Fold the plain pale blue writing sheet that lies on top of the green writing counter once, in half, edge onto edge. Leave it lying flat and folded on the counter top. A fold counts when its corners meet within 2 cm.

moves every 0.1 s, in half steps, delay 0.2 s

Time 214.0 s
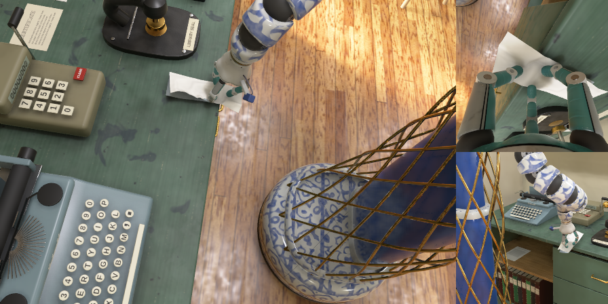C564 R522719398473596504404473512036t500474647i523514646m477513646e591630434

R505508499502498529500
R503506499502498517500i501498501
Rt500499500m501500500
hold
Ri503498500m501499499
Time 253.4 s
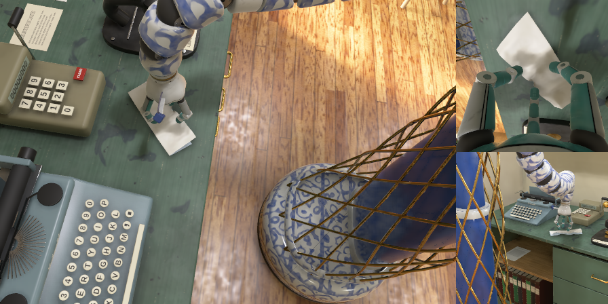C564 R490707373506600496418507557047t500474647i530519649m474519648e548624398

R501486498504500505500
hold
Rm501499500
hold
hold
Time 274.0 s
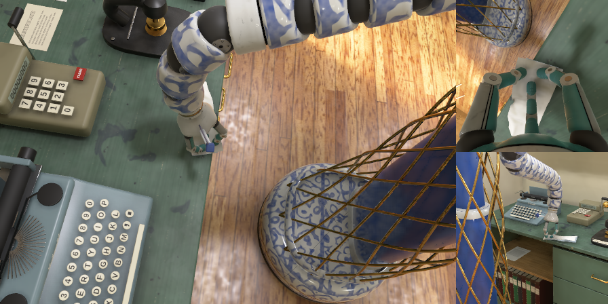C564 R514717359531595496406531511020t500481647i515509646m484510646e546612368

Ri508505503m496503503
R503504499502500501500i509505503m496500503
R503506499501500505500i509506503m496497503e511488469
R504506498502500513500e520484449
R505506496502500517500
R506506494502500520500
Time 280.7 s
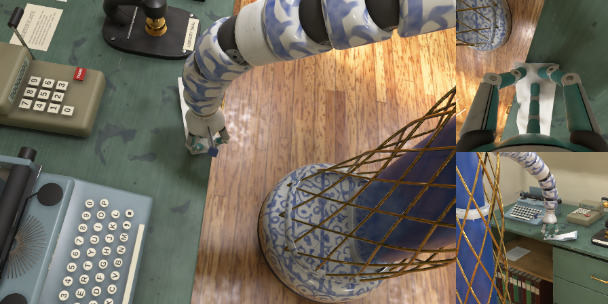C564 R513718359510599497405510530024t500481647i517510647m486516646e546595348

Rm496488501
Rm495489500
Rm495492500
Rm495499501
Rm498508501
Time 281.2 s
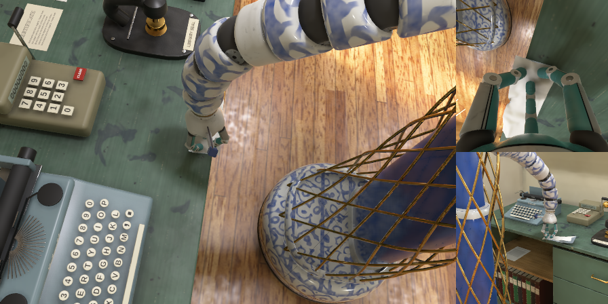C564 R513718358510599497405510530021t500481647i516509646m483503646e546595348

Rm499514501
Rm498515500
Rm499514500
Rm502513500
Rm504507501
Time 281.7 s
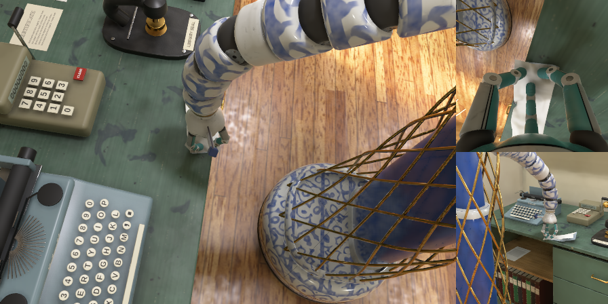C564 R513718358510599497405510530024t500481647i516510646m481512646e546595348

Rm502497502
Rm501492501
hold
Rm499494500
Rm499493500
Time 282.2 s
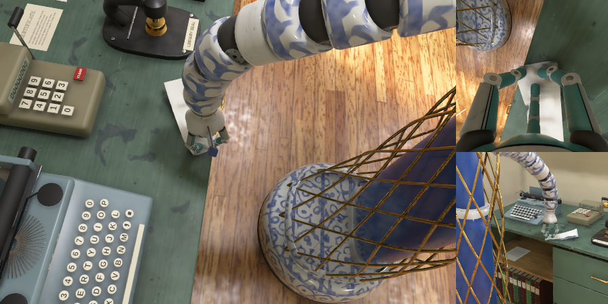C564 R513718359510599497405510530024t500481647i517509647m484514646e546595348

Rm499492500
Rm500492501
Rm500496501
Rm501502501
Rm501509501
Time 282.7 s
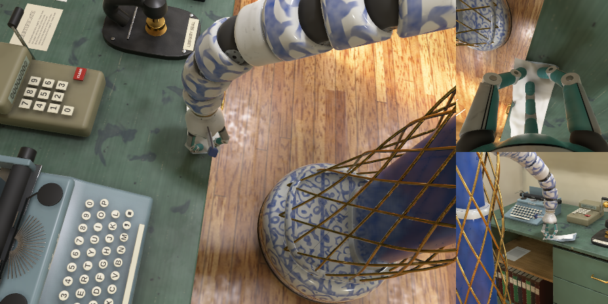C564 R513718358510599497405510530020t500481647i516509646m483504647e546595348

Rm500514501
R501500498m498515500
R501498498m498515499e493494500
Rm497510499e486488501
R501496498m498499501
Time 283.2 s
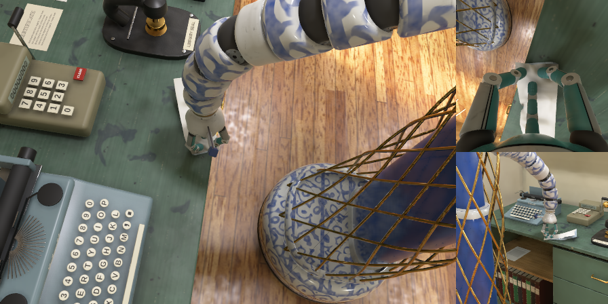C564 R513718359510599497405510530024t500481647i517510646m484514646e545595348

Rm499492501e483488502
Rm501490501
R501496498
hold
hold
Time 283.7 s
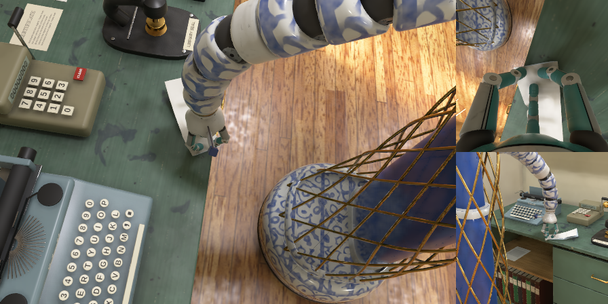C564 R513717358510599497405510530023t500481647i517510646m483512647e543593348

hold
hold
R500496500
R500492500e487488502
R500490500e483480502
R502486501e481474505
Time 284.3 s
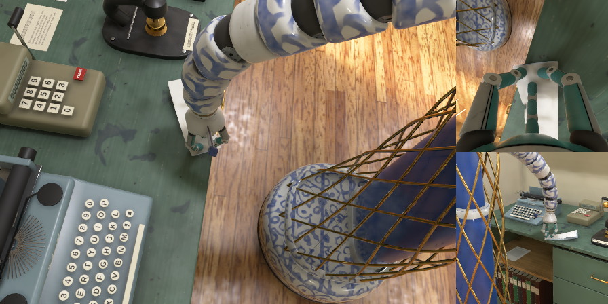C564 R513717358510599497405510530022t500481647i517510647m484510647e542592349

R503482499e484472504
R501478498e481472505
R499472497e480462507
R500470500e472456512
R502470501e469452517
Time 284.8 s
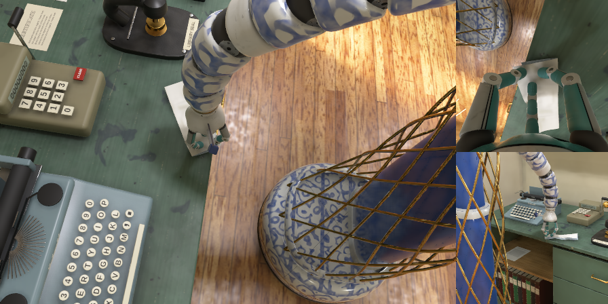C564 R513714358510599496405510530022t500481647i517510647m484510647e539586349

R502472497e467454518
R503480499
hold
hold
hold
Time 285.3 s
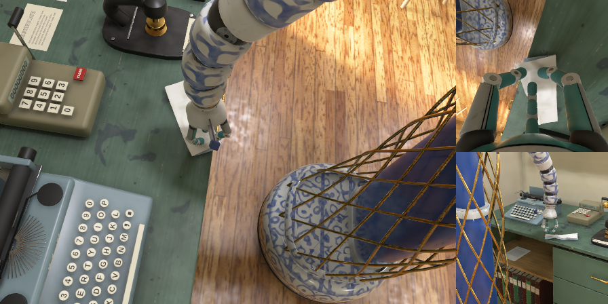C564 R513709358510599497405510530022t500481647i517510647m484510647e534578352

hold
hold
R500498500499494495500
R500498500499488490500e476502505
R499496502497480485500
R499496502497474482500e461508508
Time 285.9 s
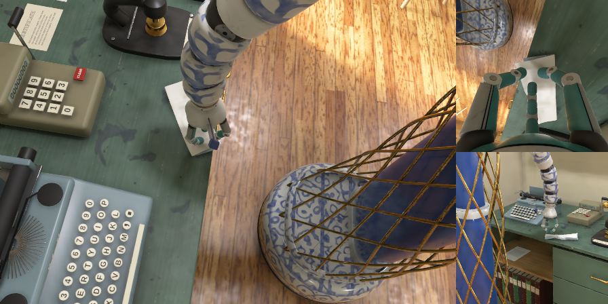C564 R513709359511599496405512529022t500481647i517510647m484510647e533579353

R500494504496470479500
R502496504495468476500
R502496504497468477500
R502496501498470480500
R503496499498476483500
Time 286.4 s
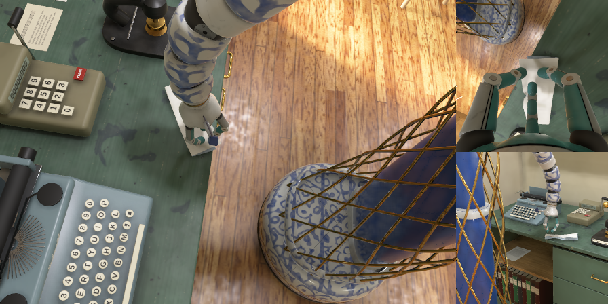C564 R513708359525597498404525511022t500481647i517510647m484510647e526582353

R504498500500482488500
R504498500500490493500
hold
hold
hold
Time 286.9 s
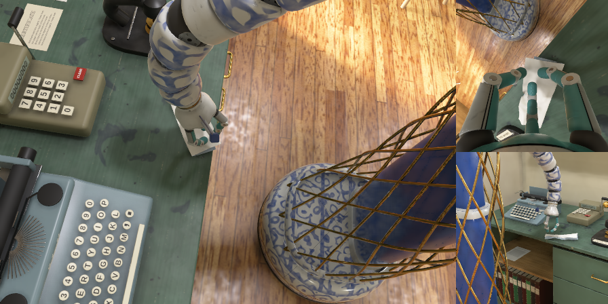C564 R513707360534594501406534497022t500481647i517510647m484510647e525585352

hold
Re515510497
Re524518495
Re531524495
Re532526496
Re533530498
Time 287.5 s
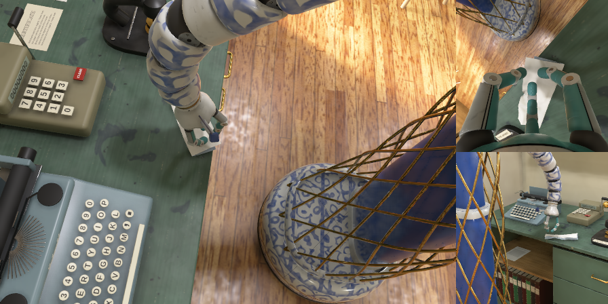C564 R513707360534594501406534497022t500481647i517510647m484510647e528587352

Re528528500
Re531528502
Re528528504
Re528528507
R501498498e525526509
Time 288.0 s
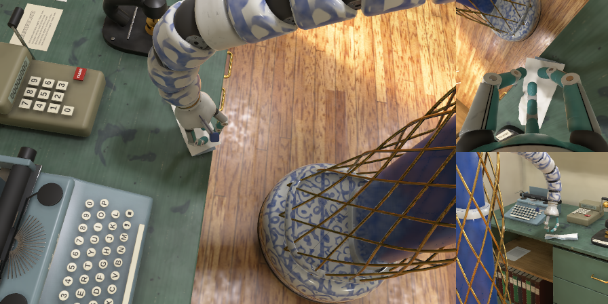C564 R514708360534594501406534497022t500481647i517510647m484510647e533591352

Re525526512
Re523524513
Re522526517
Re520528521
Re519526523
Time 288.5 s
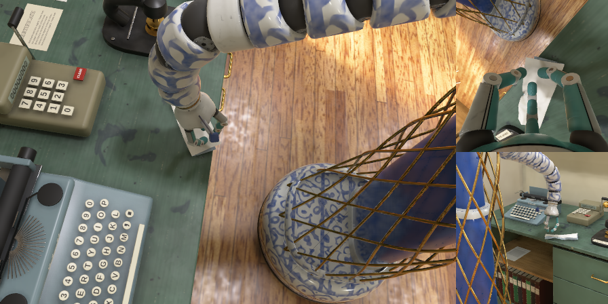C564 R513707360534594501406534497022t500481647i517510647m484510647e538596353

Re517524523
Re516524525
hold
Re512522528
Re510520531
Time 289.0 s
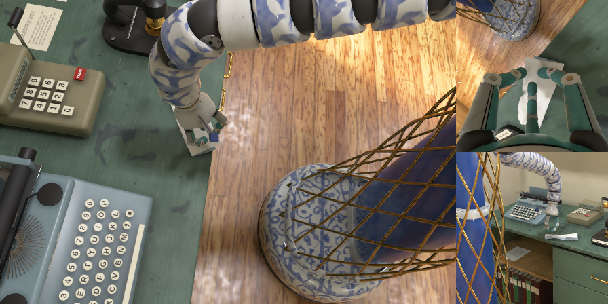C564 R513707360534594501406534497022t500481647i517510647m484510647e543602358

Re509520533
Re508518534
R501498498e504518537
Re503518543
Re500516544
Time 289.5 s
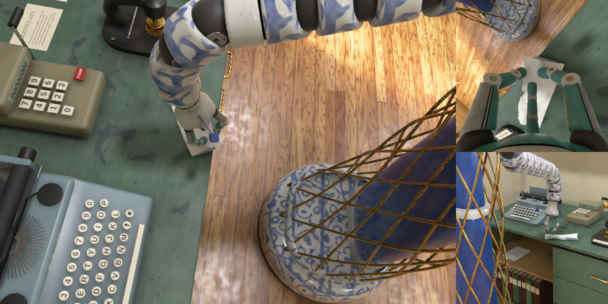C564 R513707360534594501406534497022t500481647i517510647m484510647e545605364

Re502514545
Re498516545
Re495516545
R504500500e495516545
Re496514539
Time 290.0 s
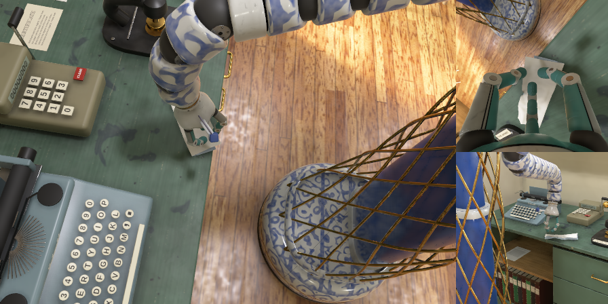C564 R513707359534594501406534497022t500481647i517510647m484510647e545608373

Re495514534
Re497514533
R502498497e495514529
Re494514527
hold
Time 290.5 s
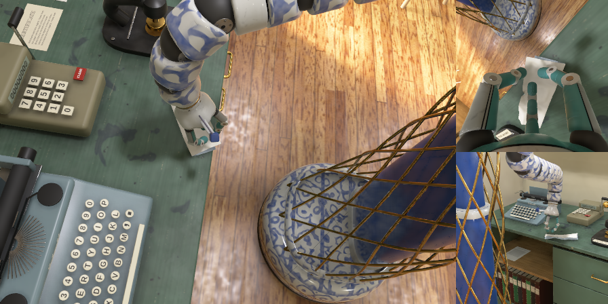C564 R513708360534594501406534497022t500481647i517510647m484510647e544611380

hold
Re500522521
Re498526524
R501498498500500500500
Re497524517
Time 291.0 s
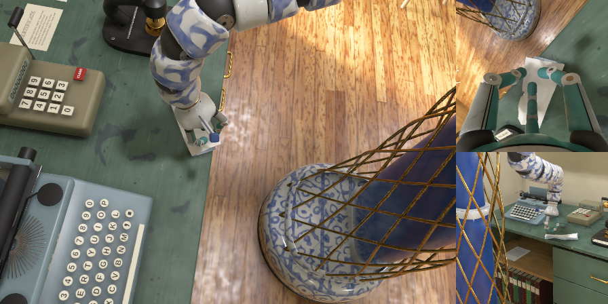C564 R514708360534594501406534497022t500481647i517510647m484510647e544613384

R502498501
hold
R500498500
hold
hold
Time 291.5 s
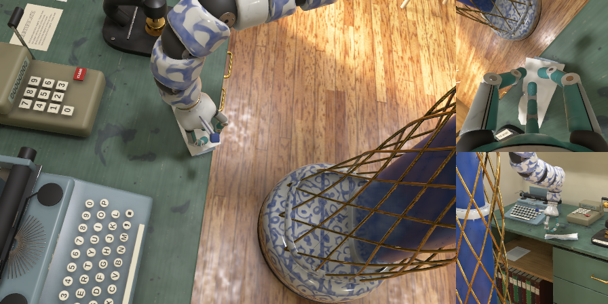C564 R513707360534594501406534497022t500481647i517510647m484510647e544616387

Re508534507
Re509540508
Re511546509
Re512552507
Re515556506
Re516562504
Re519566504
Re521570500
Re523574497
Re526580494
Re528584491
Re530586487
Re532588484
Re532590484
Re532590484
Re532590484
Re532590484
Re532590484
Re532590484
Re532590484
Re532590484
hold
hold
Ri506503500m493503500
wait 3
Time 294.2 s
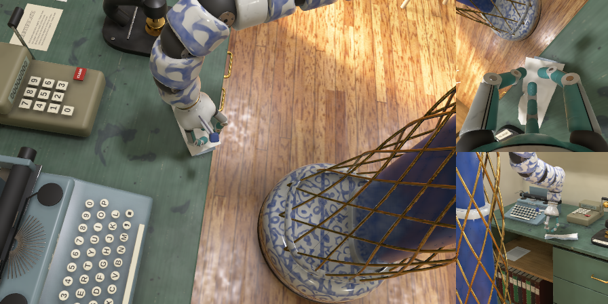C564 R513708360534594501406534497026t500481647i519511646m481511647e544616386

hold
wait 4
R505510499500500509500
R508522498501502519500
R510532499500502525500
R511536497500500525500
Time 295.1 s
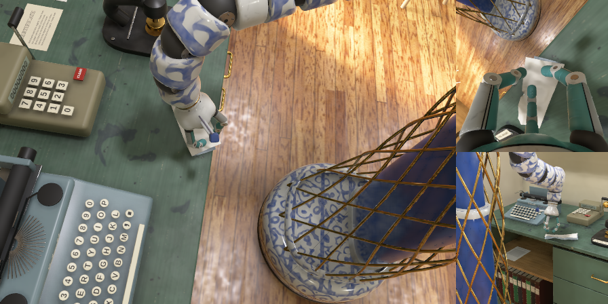C564 R513708360533594501406533497031t500481647i522513647m477513647e544616387

R510534499498500520500
R505530496498500515500
R504524498
R504518498
hold
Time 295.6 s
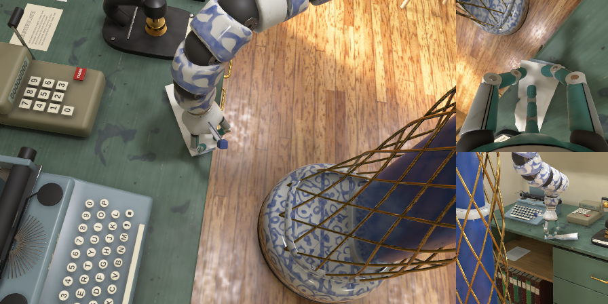C564 R514715360519598501402519497031t500481647i522513647m477513647e551621394

R501506498
hold
hold
hold
hold
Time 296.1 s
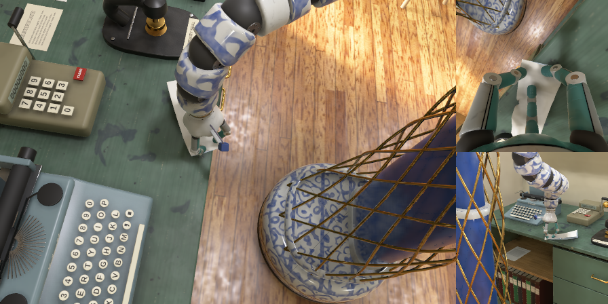C564 R514717360517598501402517497031t500481647i522513647m477513647e552623395

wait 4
R503500499
R503502499
hold
Ri501500500
Ri501501500m500501500
hold
Ri502501501m500502501
hold
Ri502502502
R502502497500504500500
R502502497500508500500
R505502496500514500500i500501500m499500500
R505502496500520500500
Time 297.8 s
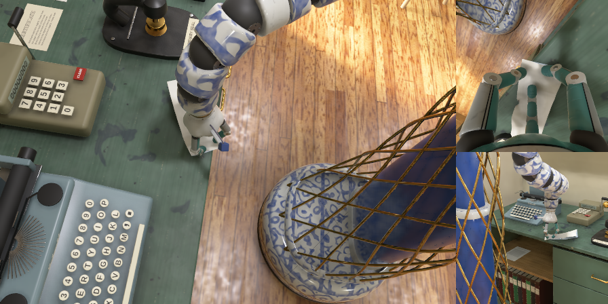C564 R514717360517599501402517498031t500481647i523513647m477513647e552623395

R506502494500524500500i501502499m499500499
R506502494500526500500
R507502495501526498500i501503500m499499500
R506500497501526498500i502502501
R506500497500526500500i502502502m499499502
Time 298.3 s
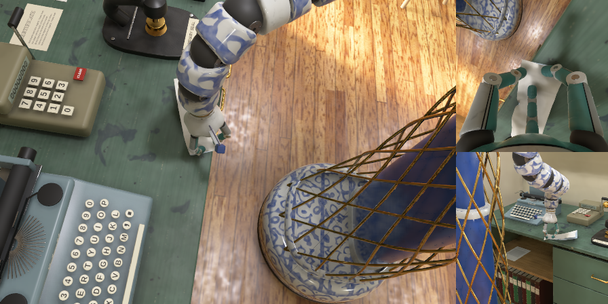C564 R514718359517599498402517512032t500481647i523513646m477514646e553623396

R504500498500526500500i502501503
R504502498500522500500i501500503m500500501
R504502498500520500500
R504504498500516500500m500501500
R505504499501512498500i502501501
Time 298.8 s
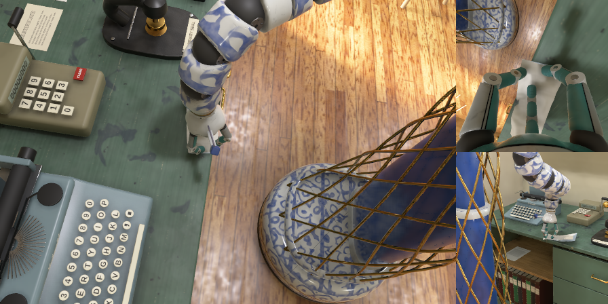C564 R515717358516599495405517528031t500481647i523513647m477513647e553624398

Ri503502500
R504504498501504498500i503502499
Ri503503498
Ri502503498m499499500
R501498498500500500500i500502499m498499500
